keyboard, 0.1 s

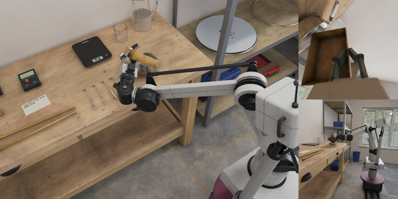R -133 906 1018, 1 -3 100, -85 -53 -1, 3. Camera 1958, -3 78 63, 100 4 0

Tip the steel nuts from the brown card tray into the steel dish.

> d1 r6 s1 k1 x3
